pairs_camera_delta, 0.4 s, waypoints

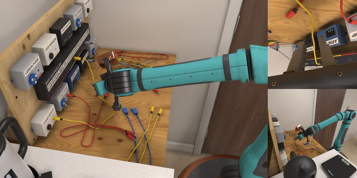R -134 -13 1007, -46 4 89, -82 37 -44, 26. Camera 738, -1 -76 -65

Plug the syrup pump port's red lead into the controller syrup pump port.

position x=+9 y=-6 z=+5 rotation rx=+0.1 ry=+13.7 rz=+11.7
